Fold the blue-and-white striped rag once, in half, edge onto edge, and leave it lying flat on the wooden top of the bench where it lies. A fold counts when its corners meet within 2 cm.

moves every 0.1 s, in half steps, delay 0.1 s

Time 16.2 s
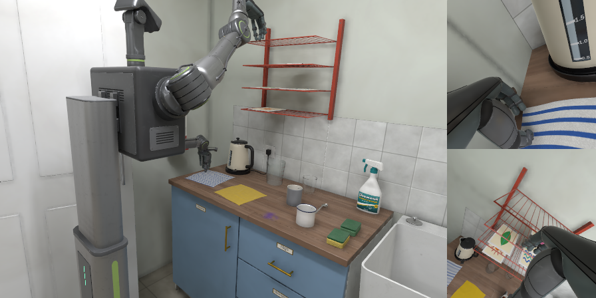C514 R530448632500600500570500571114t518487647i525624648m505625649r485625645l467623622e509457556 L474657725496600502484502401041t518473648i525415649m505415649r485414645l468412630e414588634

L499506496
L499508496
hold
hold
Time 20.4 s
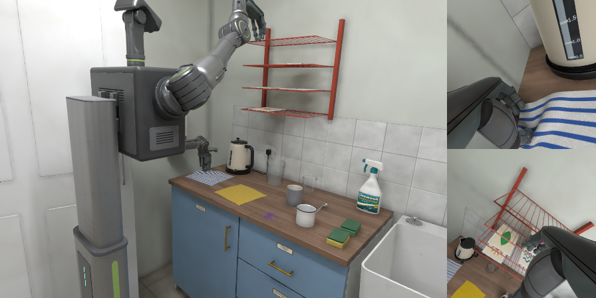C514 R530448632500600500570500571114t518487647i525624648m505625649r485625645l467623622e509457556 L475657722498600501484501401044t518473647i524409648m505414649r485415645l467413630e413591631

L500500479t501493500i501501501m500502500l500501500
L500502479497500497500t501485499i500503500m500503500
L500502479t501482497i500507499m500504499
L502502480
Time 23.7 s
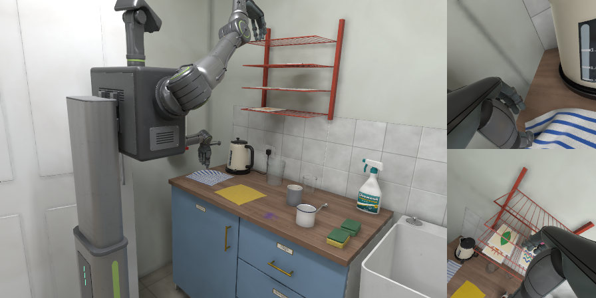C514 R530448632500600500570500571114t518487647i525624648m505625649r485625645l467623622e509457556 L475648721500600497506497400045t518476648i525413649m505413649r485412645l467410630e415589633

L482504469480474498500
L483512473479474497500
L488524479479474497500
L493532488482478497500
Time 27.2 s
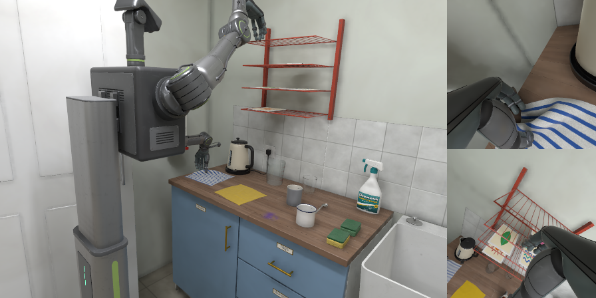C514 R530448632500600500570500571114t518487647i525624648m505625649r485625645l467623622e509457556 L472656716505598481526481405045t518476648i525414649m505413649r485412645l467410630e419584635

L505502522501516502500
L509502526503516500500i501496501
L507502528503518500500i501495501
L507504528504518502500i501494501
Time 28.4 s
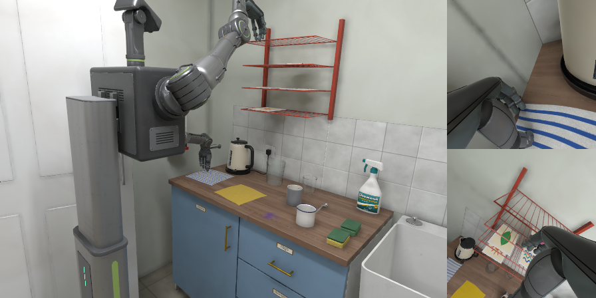C514 R530448632500600500570500571114t518487647i525624648m505625649r485625645l467623622e509457556 L476657729500600494502494400046t518476648i525412649m505413649r485412645l467410630e426574640

L495502491500500500500i500495500
hold
hold
Li500496501
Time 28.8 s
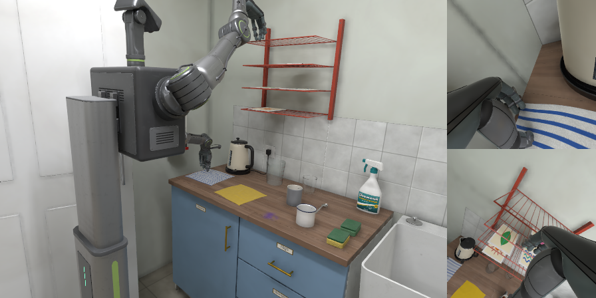C514 R530448632500600500570500571114t518487647i525624648m505625649r485625645l467623622e509457556 L476657729500600494502494400046t518476648i525411649m505413649r485412645l467410630e425574640

L495502488501500502500i500497501
L495504488506500501500
L495504488508500501500i499498501
hold
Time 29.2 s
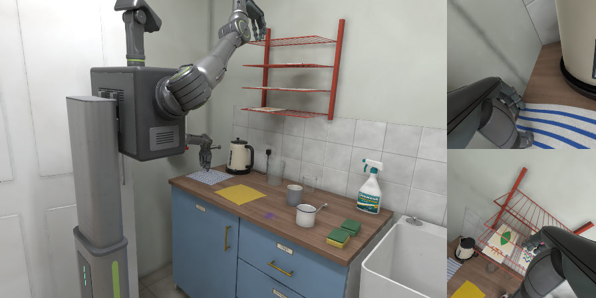C514 R530448632500600500570500571114t518487647i525624648m505625649r485625645l467623622e509457556 L476657729500600497502497400046t518476648i525411649m505413649r485412645l467410630e424578638

L495504491
L494506492i500499500
hold
Li500499500
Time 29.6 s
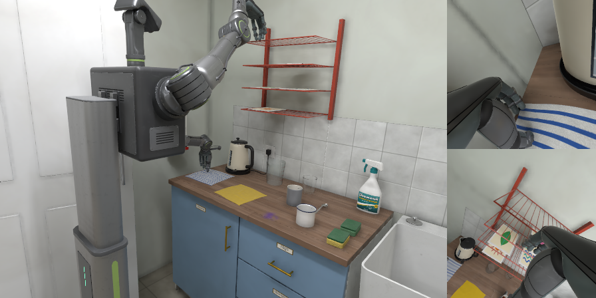C514 R530448632500600500570500571114t518487647i525624648m505625649r485625645l467623622e509457556 L476657729500600500502500400046t518476648i525411649m505413649r485412645l467410630e423579638

Li500500501
Li500501500
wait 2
L494504490t500496500i500506500m500503500r500504500l500502500
L494506487t500494500i500505500m500505500r500505500l500504500
L494506484i500506500r500505500
L496506483t500495500i500506500m500505500r500505500l500504500
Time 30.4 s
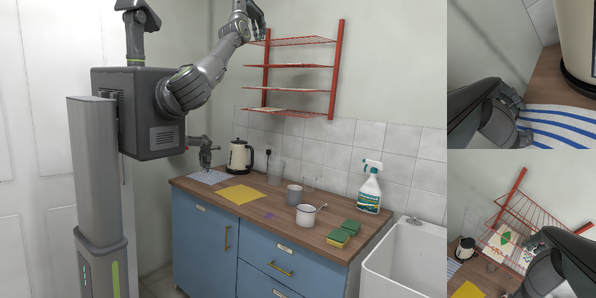C514 R530448632500600500570500571114t518487647i525624648m505625649r485625645l467623622e509457556 L476657729500600500502500400039t518472648i525415649m505416649r485416645l467413630e423580637

L496508483t500495500i500506500m500505500r500505500l500505500
L497508481t500495500i500506500m500505500r500505500l500505500
L497508481t500495500i500506500m500505500r500505500l500505500
L496506480t500495500i500506500m500505500r500505500l500506500
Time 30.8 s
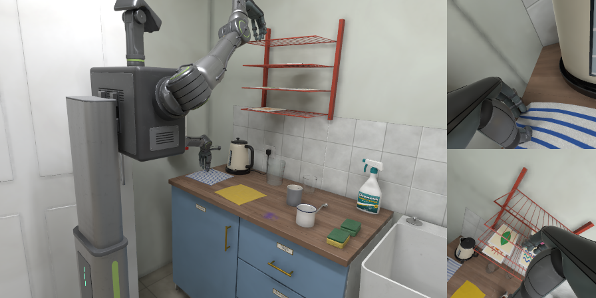C514 R530448632500600500570500571114t518487647i525624648m505625649r485625645l467623622e509457556 L476657728500600500502500400028t518466648i525419650m505422649r485422645l467419630e422581636

L495508481t500495500i500507500m500505500r500506500l500506500
L496508483t500495500i500507500m500505500r500506500l500506500
L496508483t500495500i500507500m500505500r500506500l500506500
L497508481t500495500i500507500m500505500r500506500l500506500
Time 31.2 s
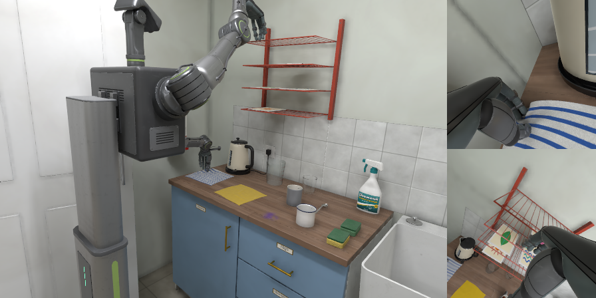C514 R530448632500600500570500571114t518487647i525624648m505625649r485625645l467623622e509457556 L476657726500600500502500400015t518460648i525426650m505428649r485429645l467426630e420583635

L497508481t500494500i500507500m500505500r500506500l500506500
L497508481t500494500i500508499m500505500r500506500l500506500
L497508481t500494500i500508499m500505500r500506500l500506499
L497508481t500494500i500507500m500505500r500506500l500506499
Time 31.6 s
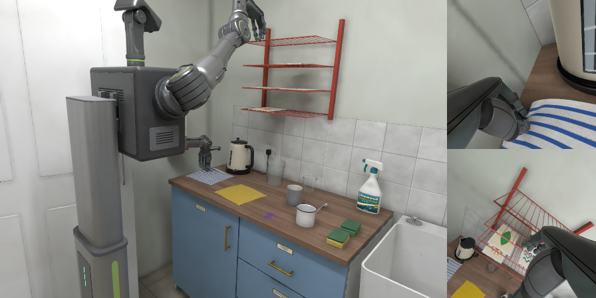C514 R530448632500600500570500571114t518487647i525624648m505625649r485625645l467623622e509457556 L476657725500600500502500400001t518454649i525435650m505435649r485436645l467434630e419585634

Lt500494500i500504500m500506500r500505500l500506500
Lt500492499i500501499m500506500
Lt500493498i499506498m500502499
Lt500486495i499511497m500504498
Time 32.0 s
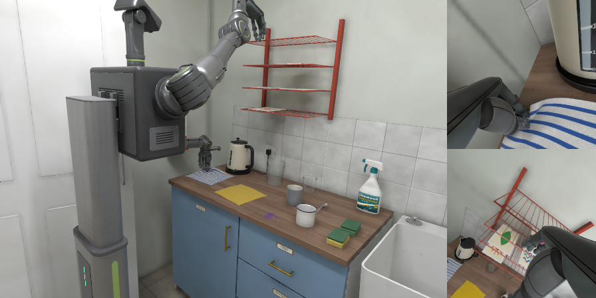C514 R530448632500600500570500571114t518487647i525624648m505625649r485625645l467623622e509457556 L476657724500600499502499400000t518452650i525435650m504439650r485442645l467440630e419586634

L498510491t501480493i499514496m501505497
Lt502478492i499515495m501506497
hold
hold
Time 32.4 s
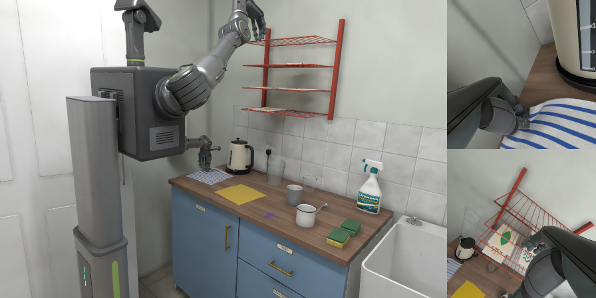C514 R530448632500600500570500571114t518487647i525624648m505625649r485625645l467623622e509457556 L476657724500600499502499400000t518452649i526437650m505439650r485442645l467441630e419586634

L500486482508500501500
L503478463520498502500i498513495
L505472444530496501500
L505474431535496502500i498513495
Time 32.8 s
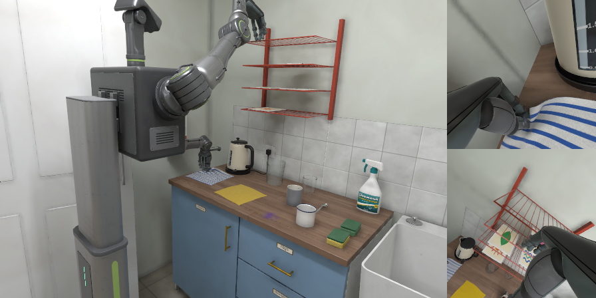C514 R531448632500600500570501571114t518487647i525624648m505625649r485625645l467623622e509457556 L476656721499600504502504400000t518452650i526438650m505439650r485442645l467441630e416593628

L504482421534496500500t501477492
L505490418530494501500
L503494419524494501500
L503498422518492500500
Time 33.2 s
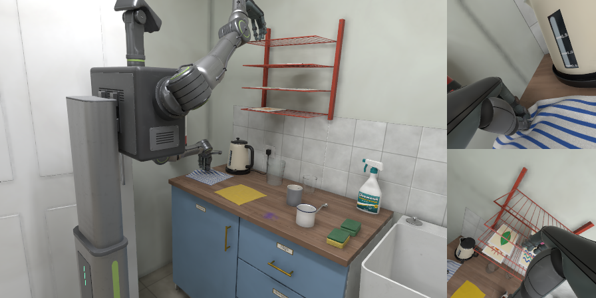C514 R530448631500600500570500571114t518487647i525624648m505625649r485625645l467623622e509457556 L477653710498597522505522403000t518452650i526438650m505440650r485442645l467441630e413605613

L500500422514492501500
L500500422513492503500
L499500420511492501500
L496502420508492501500
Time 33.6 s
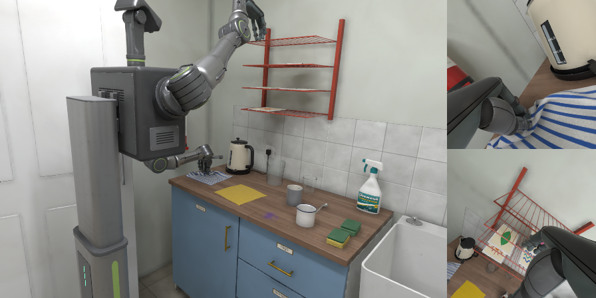C514 R530448632500600500570500571114t518487647i525624648m505625649r485625645l467623622e508457556 L477653699497595530508530405000t518452650i526438650m505440650r485442645l467441630e413611600

L494504421507492502500
L494504427506492501500
L495504447
hold
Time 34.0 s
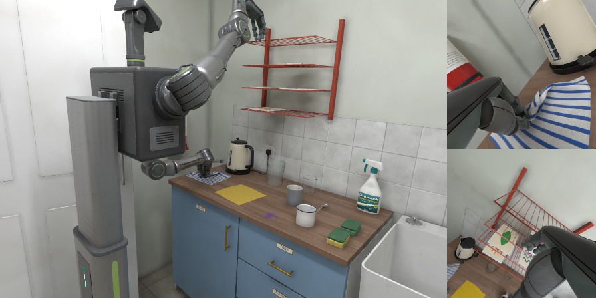C514 R530448632500600500570500571114t518487647i525624648m505625649r485625645l467623622e508457556 L476654687495594534513534407000t518452650i526438650m505440650r485442645l467441630e413615588

hold
hold
hold
hold
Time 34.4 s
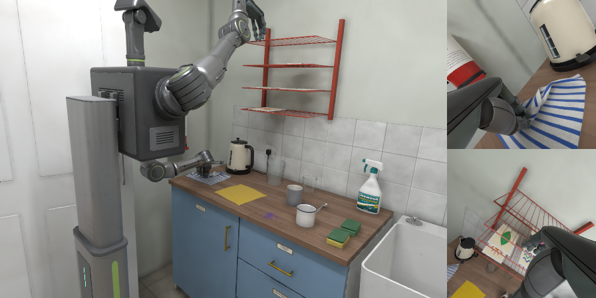C514 R530448632500600500570500571114t518487647i525624648m505625649r485625645l467623622e508457556 L476654685495594534513535407000t518452650i526438650m505440650r485442645l467441630e413616587

hold
L502490524497502500500
L504484551
L506480579494504499500
L504482586490506498500
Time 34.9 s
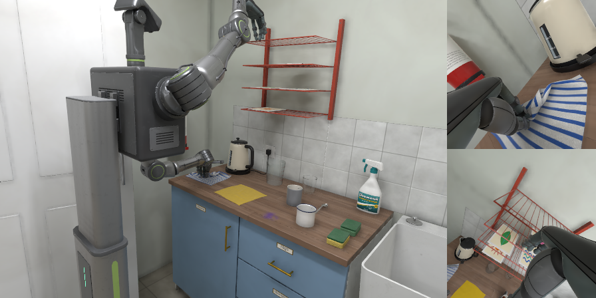C514 R530448631500600500570500571114t518487647i525624648m505625649r485625645l467623622e508457556 L476653690495594533513534407000t518452650i526438650m505440650r485442645l467441630e414613594

L502486590486506499500
L501488588483508498500
L499490589480508498500
L498492588479508497500
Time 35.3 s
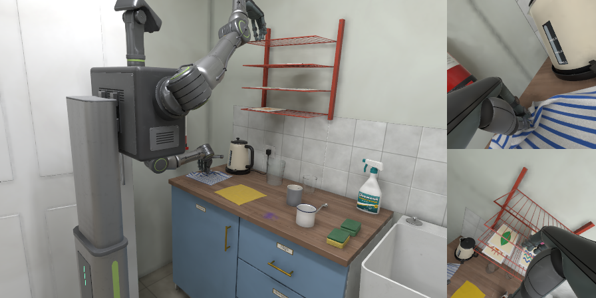C514 R530448632500600500570500571114t518487647i525624648m505625649r485625645l467623622e508457556 L477652704497597526509526404000t518452650i526438650m505440650r485442645l467441630e414606610

L496498589473508496500
L495504588471508496500
L493512576472506497500
L493518563475506498500
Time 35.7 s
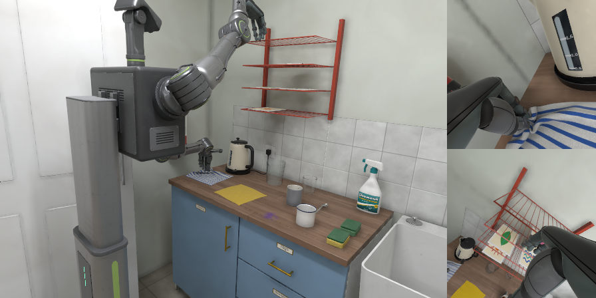C514 R530448632500600500570500571114t518487647i525624648m505625649r485625645l467623622e509457556 L477653718499599511505511401000t518452650i526438650m505440650r485442645l467441630e416594627

L494522549479504500500
L494516531486504499500
hold
hold
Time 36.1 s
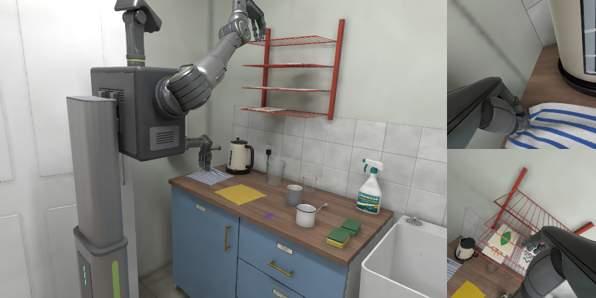C514 R531448632500600500570500571114t518487647i525624648m505625649r485625645l467623622e509457556 L476656726499600499503499400000t518452650i526438650m505440650r485442645l467441630e421583636

hold
hold
hold
L499496496
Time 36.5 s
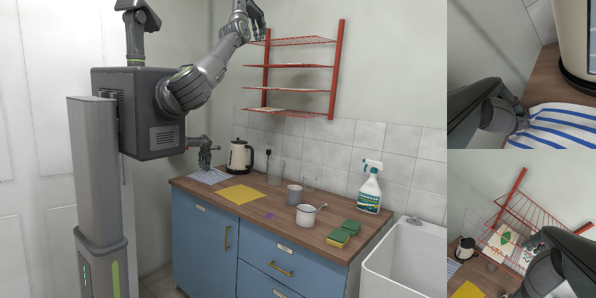C514 R530448632500600500570500571114t518487647i525624648m505625649r485625645l467623622e509457556 L476657727500600499502499400000t518452650i526438650m505440650r485442645l467441630e420583636

Ll500499500
L500496497t501490497i499500500m500495500r499490502l497490502
L499496498t500519501i500476503m499472502r498471503l496471503
Lt500536500i500458501m500458502r498459501l500462501
L497494500t501542499i499461500m500467500r500461498l502464497
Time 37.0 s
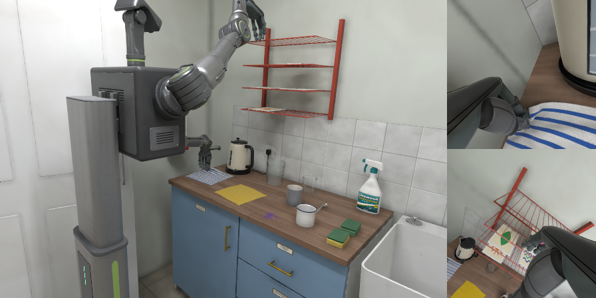C514 R530448632500600500570500571114t518487647i525624648m505625649r485625645l467623622e509457556 L476657727500600499502499400014t518459650i525430652m504424651r484424648l463421633e421582636

L496500498t500529497i499470495r502477497l503480496
L497500503t500514498i499480493m500490498r502490498l502489497
Li500489496r501497499l501495498
L498494501t500501500i500499500
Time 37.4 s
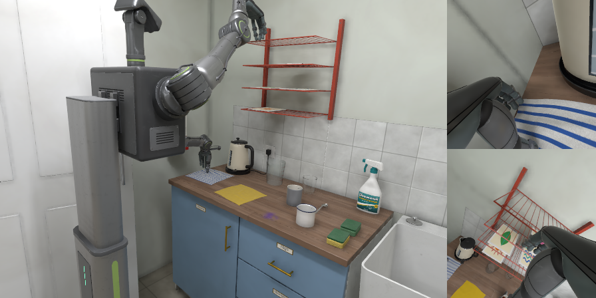C514 R531448632500600500570500571114t518487647i525624648m505625649r485625645l467623622e509457556 L476657728500600499502499400085t518495648i524389647m505397650r485393645l467392629e422581637

L497494500i500505502m500498499
hold
L497496500
hold
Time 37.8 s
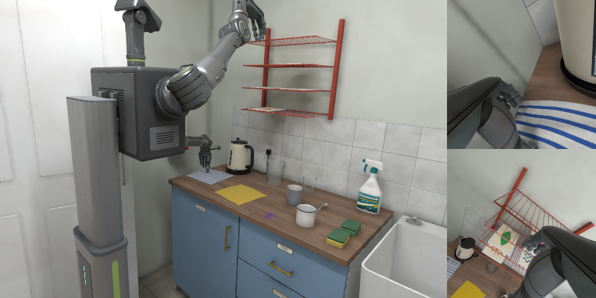C514 R530448632500600500570500571114t518487647i525624648m505625649r485625645l467623622e509457556 L476657728500600499502499400086t518496648i524392649m505393649r485392645l467391628e422580637

L498496501
L497498500
hold
hold
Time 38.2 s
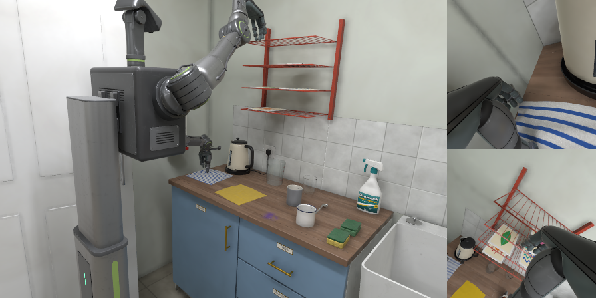C514 R531448632500600500570500571114t518487647i525624648m505625649r485625645l467623622e509457556 L476657730500600499502499400085t518495648i524393649m505393649r485392645l467391628e424578638

hold
Li501500501
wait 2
L498484494
L499470493
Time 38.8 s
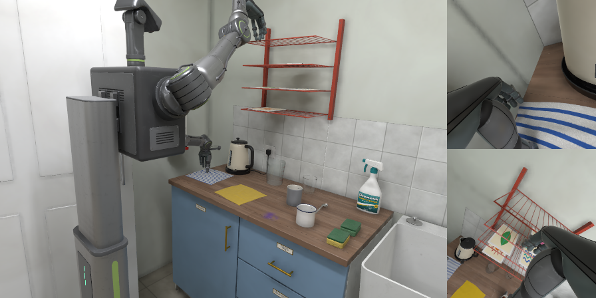C514 R530448632500600500570500571114t518487647i525624648m505625649r485625645l467623622e509457556 L476657730500600499502499400085t518495648i525393650m505393649r485392645l467391628e423578638

L499444490500504500500
L498422486500506500500
L499422464500508500500
L501434439499508498500
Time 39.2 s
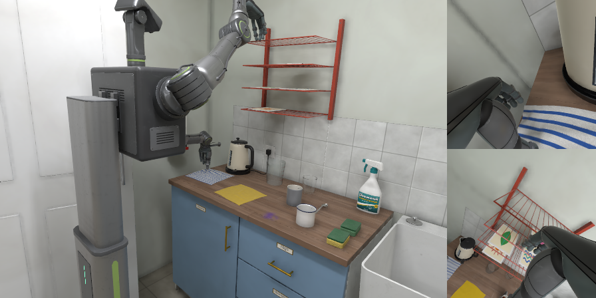C514 R531448632500600500570500571114t518487647i525624648m505625649r485625645l467623622e509457556 L476647728500600500500500400085t518495648i525393650m505393649r485392645l467391628e417583637

L504456414499510498500
L506472398499510498500
L507482390500510500500
L507490387498510501500
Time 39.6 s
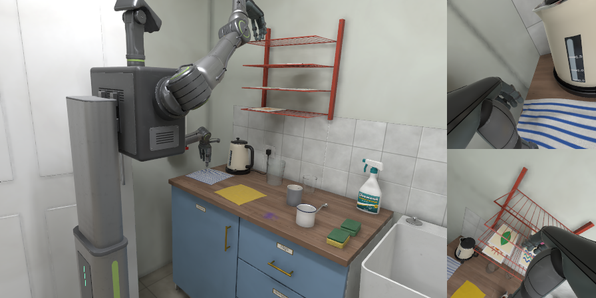C514 R530448632500600500570500571114t518487647i525624648m505625649r485625645l467623622e509457556 L476641714501600500495500400085t518495648i525393650m505393649r485392645l467391628e411595628

L508494384498510501500
L508500384498510501500
L507514396498510501500
L507538411497510500500
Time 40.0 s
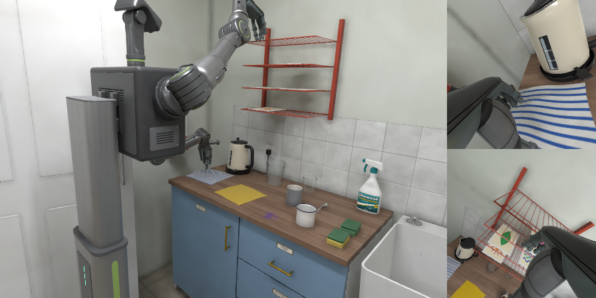C514 R530448632500600500570500571114t518487647i525624648m505625649r485625645l467623622e509457556 L477641696500600500489500401085t518495648i525393650m505393649r485392645l467391628e408605616

L504546439
L502536465
L503516485500502500500
hold
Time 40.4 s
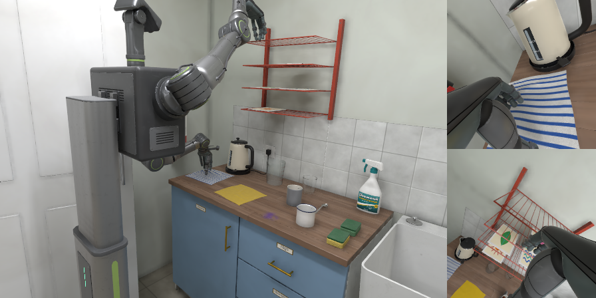C514 R530448632500600500570500571114t518487647i525624648m505625649r485625645l467623622e508457556 L478648689500600499486499401085t518495648i525393650m505393649r485392645l467391628e407609610

hold
hold
L499498496t500501500l500499500
L500508497
L500516500500502500500
